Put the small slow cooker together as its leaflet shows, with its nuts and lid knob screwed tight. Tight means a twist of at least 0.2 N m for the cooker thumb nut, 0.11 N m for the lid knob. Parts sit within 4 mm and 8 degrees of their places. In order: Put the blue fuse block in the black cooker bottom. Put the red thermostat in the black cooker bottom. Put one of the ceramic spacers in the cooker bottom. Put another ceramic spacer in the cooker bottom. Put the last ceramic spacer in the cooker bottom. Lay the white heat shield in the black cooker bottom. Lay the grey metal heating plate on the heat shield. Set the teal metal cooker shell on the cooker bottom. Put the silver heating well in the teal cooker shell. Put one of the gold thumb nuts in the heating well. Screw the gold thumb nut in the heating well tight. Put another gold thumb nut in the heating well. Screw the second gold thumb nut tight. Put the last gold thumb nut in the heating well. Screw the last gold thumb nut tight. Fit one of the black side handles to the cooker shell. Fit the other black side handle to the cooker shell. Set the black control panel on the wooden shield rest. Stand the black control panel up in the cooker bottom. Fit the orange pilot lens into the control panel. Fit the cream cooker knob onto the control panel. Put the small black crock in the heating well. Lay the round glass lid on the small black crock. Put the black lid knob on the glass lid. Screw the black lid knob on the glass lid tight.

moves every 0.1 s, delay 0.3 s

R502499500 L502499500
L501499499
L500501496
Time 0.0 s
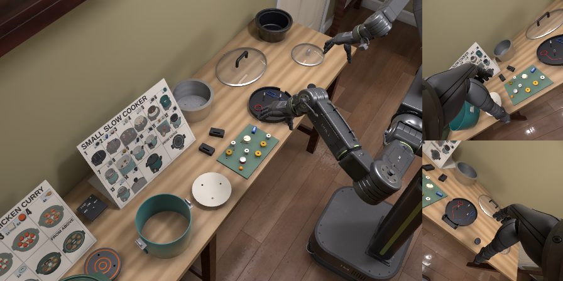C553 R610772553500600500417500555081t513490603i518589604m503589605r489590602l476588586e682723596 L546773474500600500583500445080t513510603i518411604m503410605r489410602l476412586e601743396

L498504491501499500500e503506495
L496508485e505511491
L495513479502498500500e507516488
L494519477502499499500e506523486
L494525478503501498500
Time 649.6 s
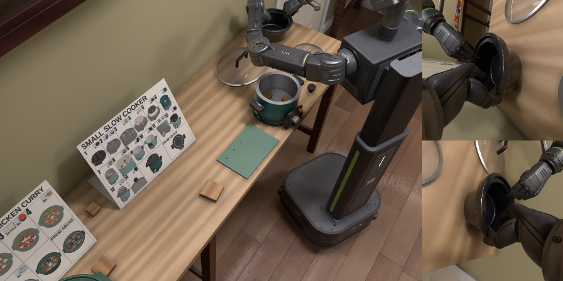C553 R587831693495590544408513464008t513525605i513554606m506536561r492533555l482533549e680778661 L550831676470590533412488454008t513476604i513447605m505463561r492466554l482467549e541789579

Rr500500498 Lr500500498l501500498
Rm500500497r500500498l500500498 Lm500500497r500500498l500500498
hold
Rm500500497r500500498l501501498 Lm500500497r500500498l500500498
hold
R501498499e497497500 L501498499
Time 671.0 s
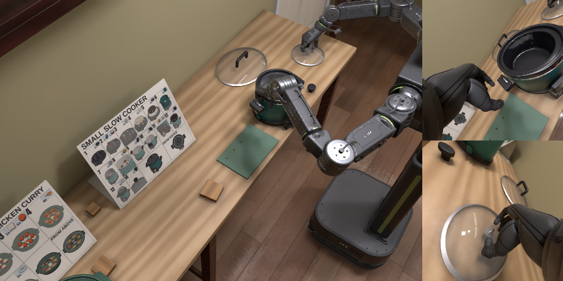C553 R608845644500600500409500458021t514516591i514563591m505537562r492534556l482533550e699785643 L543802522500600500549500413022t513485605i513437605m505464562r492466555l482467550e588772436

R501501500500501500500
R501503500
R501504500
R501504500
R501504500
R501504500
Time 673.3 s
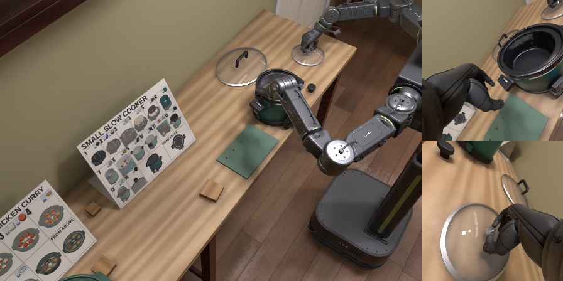C553 R608846644500600500409500459009t514523590i515553591m505537562r492534556l482533550e699786643 L543802522500600500549500413022t513485605i513437605m505464562r492466555l482467550e588772436

Rt500508496i501494496m500500497r500500497l500500498
Rt501510496i502491495l501500498
R501501500m500500497l501500498
Rt501510496i502489495m500500497r500500498l501501498
Rr500500498
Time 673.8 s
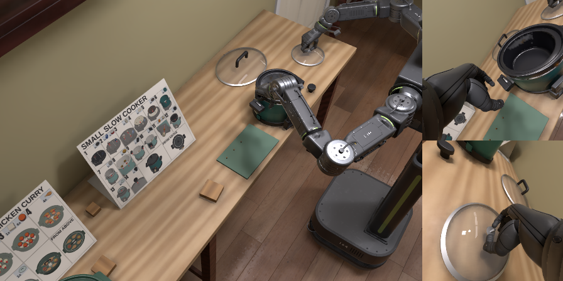C553 R608846645500600500409500459009t514524590i515553591m505537559r492534553l482533548e699786643 L543802522500600500549500413022t513485605i513437605m505464562r492466555l482467550e588772436

Rm500500497r500500498l500500498
hold
R501500500m500500498r500500498l500500498
Rm500500498r500500498
hold
Rm500501498r499501498l500501499
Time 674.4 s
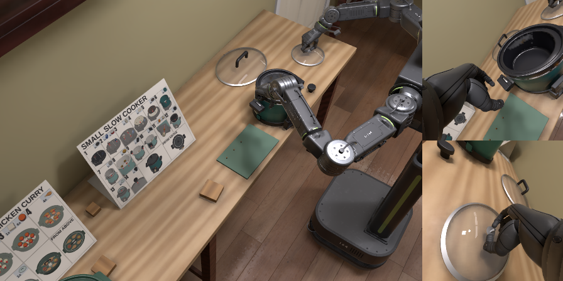C553 R608846645500600500409500459009t514524591i515553591m505537555r492534550l482533545e699786643 L543802522500600500549500413022t513485605i513437605m505464562r492466555l482467550e588772436

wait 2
R499487497
R495473492i502490495r500501499l500501499
R486458481
R478450469
R471448459
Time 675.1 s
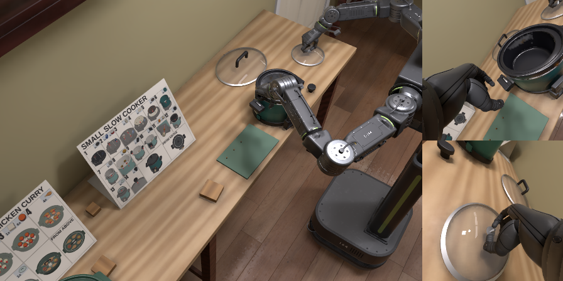C553 R607845644500600500409500459009t515523591i515553592m505538553r491535548l482534544e699785643 L543802522500600500549500413022t513485605i513437605m505464562r492466555l482467550e588772436

R467449453e471476496
R466452449e466476493 Le499501502
R466454446e465475491
R467456444e463478488
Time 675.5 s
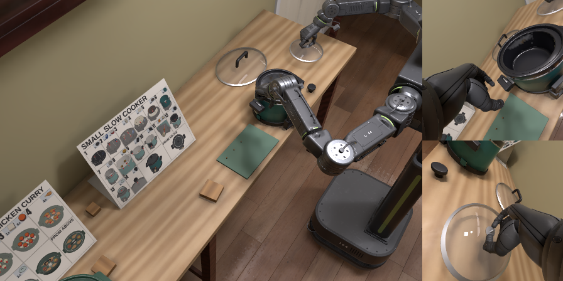C553 R600830635500600500409500459009t515523591i515553592m505538553r491536547l482535543e693779643 L543802522500600500549500413022t513485605i513437605m505464562r492466555l482467550e588772436

R469458442e460479485
R470460441499499501500e459478482
R471461439
R472464438
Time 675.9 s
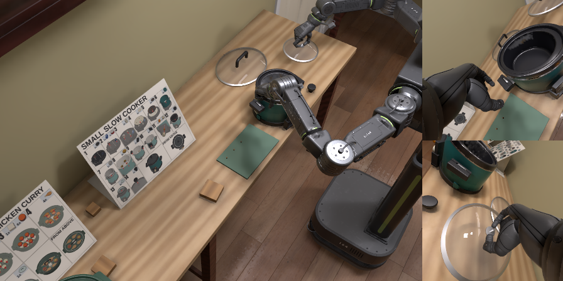C553 R589816618501600500409501459009t515523591i515552592m505538553r491536547l482535543e682771640 L543802522500600500549500413022t513485605i513437605m505464562r492466555l482467550e588772436

R473466436
R473470435
R473473433e458481465
R472480432e457483460
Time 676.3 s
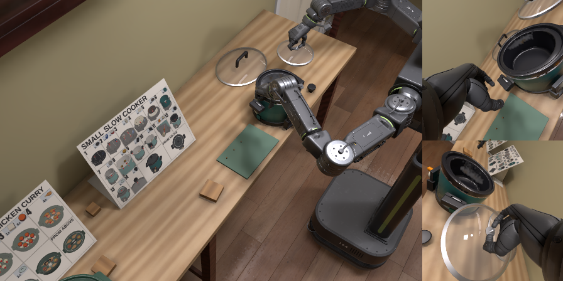C553 R580805599500600500409500458009t515523591i515552592m505538553r491536547l482535543e669764633 L543802522500600500549500413022t513485605i513437605m505464562r492466555l482467550e588773436

R471486431e457485455
R469497433
R470507437
R476516450
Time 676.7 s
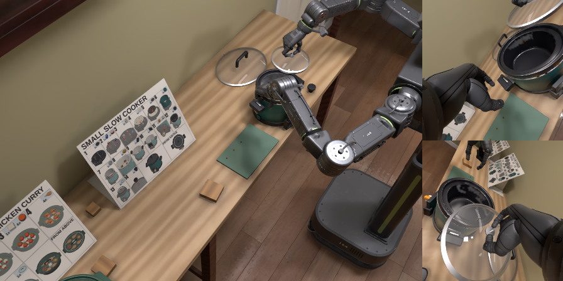C553 R570797578500600500409500458009t515523591i515553592m505538553r491536547l482535543e656758621 L543802522500600500549500413022t513485605i513437605m505464562r492466555l482467550e588772436

R484521466
R492516482
hold
R500503499
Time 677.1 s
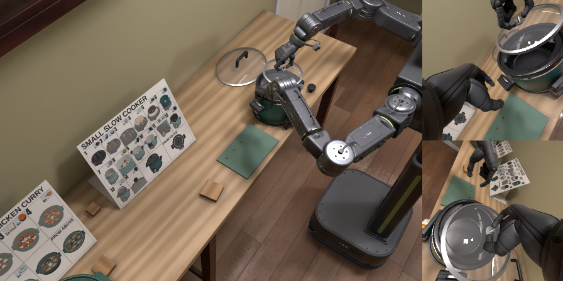C553 R561799559501600500409500458009t515523591i515553592m505538553r491536547l482535543e645760608 L543802522500600500549500413022t513485605i513437605m505464562r492466555l482467550e588772436

hold
hold
hold
hold
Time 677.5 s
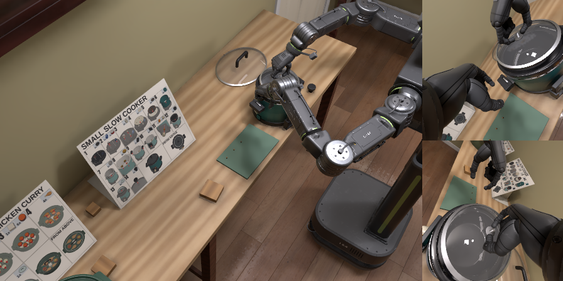C553 R559803556500600499409500458009t515523591i515553592m505538553r491536547l482535543e644761606 L543802522500600500549500413022t513485605i513437605m505464562r492466555l482467550e588772436

hold
R503499501
hold
R503499501
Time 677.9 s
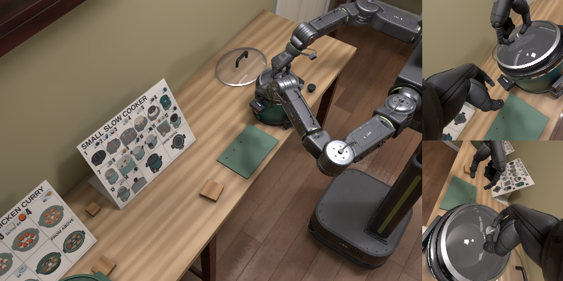C553 R559803556500600499409500458009t515523591i515553592m505538553r491536547l482535543e644761606 L543802522500600500549500413022t513485605i513437605m505464562r492466555l482467550e588772436

hold
hold
hold
hold
R502498500
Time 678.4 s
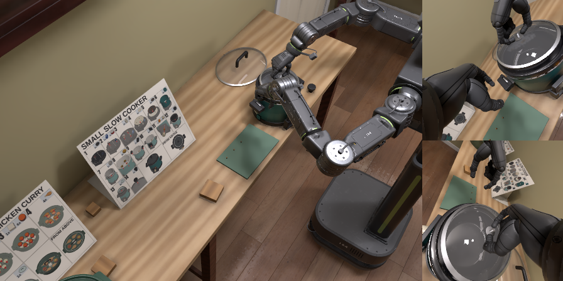C553 R559803556500600499409500458009t515523591i515553592m505538553r491536547l482535543e644761607 L543802522500600500549500413022t513485605i513437605m505464562r492466555l482467550e588772436

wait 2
R502499500
R501501500500500498500
R501503499499500498500
R500505499499500498500
R501506500
R502506500
R502506501
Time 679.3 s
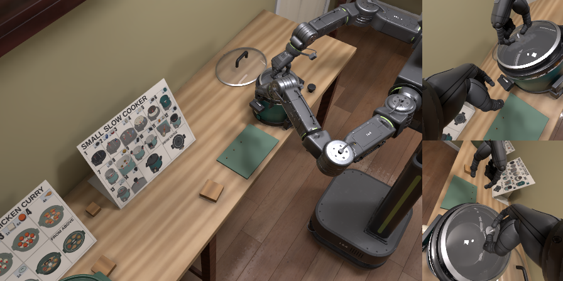C553 R559804556501600499409501458009t515523591i515553592m505538553r491536547l482535543e644762606 L543802522500600500549500413022t513485605i513437605m505464562r492466555l482467550e588772436

R502505500
R502506500
R502506500
R502505500
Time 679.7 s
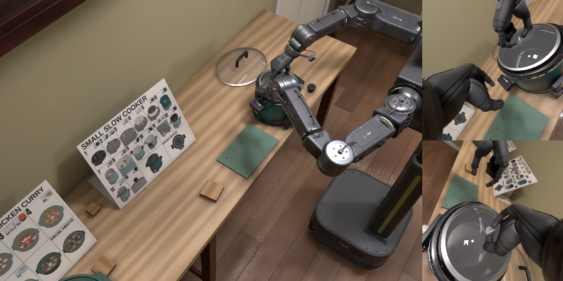C553 R559806556502600499409501458009t515523591i515553592m505538553r491536547l482535543e644763606 L543802522500600500549500413022t513485605i513437605m505464562r492466555l482467550e588772436

hold
hold
Rt500508496i501493497
Rt500503499i500497499
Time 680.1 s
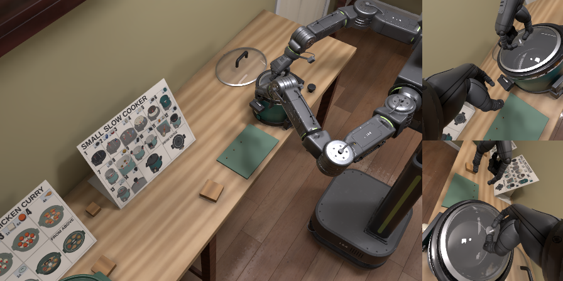C553 R559808556502600499409501458009t515523591i515553592m505538553r491536547l482535543e643764606 L543802522500600500549500413022t513485605i513437605m505464562r492466555l482467550e588772436

Rt500499500i500501500
Rt500498500
Rt500497500i500502500
Rt500497500i500503500
Rt499493501i499508500m500500501r500500501l500499501
Rt499494500i498510500m500499505r500498503l500500502
Rm500498506r500499505l500499503
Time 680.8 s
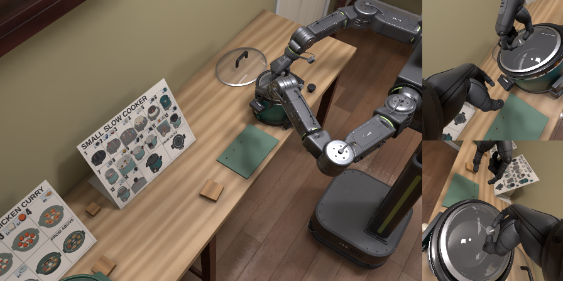C553 R559809556502600499409501458012t514521591i515554591m505538553r491536547l482535543e643764606 L543802522500600500549500413022t513485605i513437605m505464562r492466555l482467550e588772436

Ri500502500m500499506r500499503l501497503
Rt500501499i500499500m500500505r500500502l501498504
Rt500502500r500500502
Rl500500502
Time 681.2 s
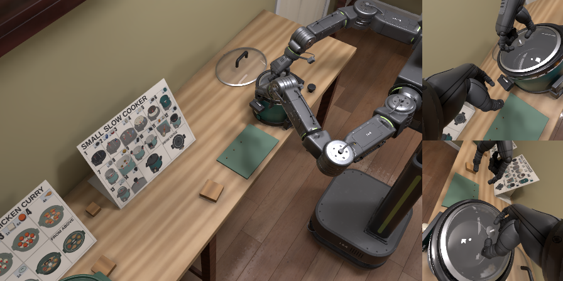C553 R559809556502600499409501458022t514515591i513563591m505536559r492534551l482534546e643765606 L543802522500600500549500413022t513485605i513437605m505464562r492466555l482467550e588772436

Rt500501500m500500501r500500502
R502498500r500500502l500500501
R502491500l500500501
R502483500e499491497
R502479500r500500501e500488497
R502478500
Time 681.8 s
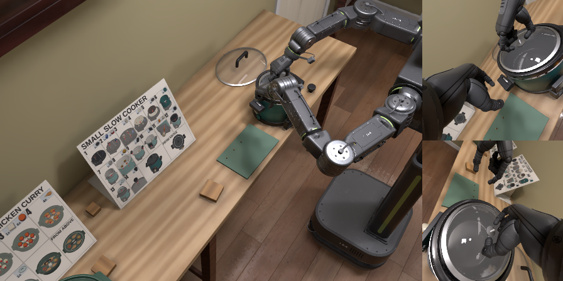C553 R559808556502600499409501458019t514517590i514562591m505536562r492534554l482533549e643764606 L543802522500600500549500413022t513485605i513437605m505464562r492466555l482467550e588772436

hold
R501491500
hold
hold
